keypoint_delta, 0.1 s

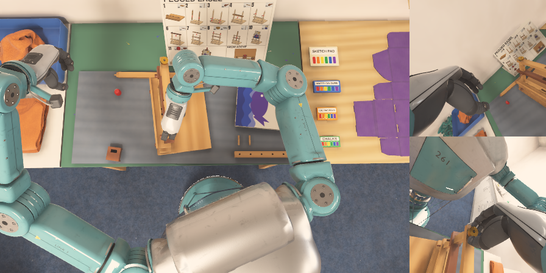R -97 820 173, -21 98 -2, -31 -9 -95, 19, tips 15 29 125, 24 64 126, 6 62 125. L -337 646 264, 0 100 0, -5 0 -100, 33, tips 15 -23 125, 24 -70 125, 7 -71 126. Base. Camera 1154, 0 98 18, 100 0 0

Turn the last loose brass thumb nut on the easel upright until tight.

R501501500505500478497500522t502513496i498494498m500496498 L501500500499500496500500505t500499500i500499500m500500500 B500500500
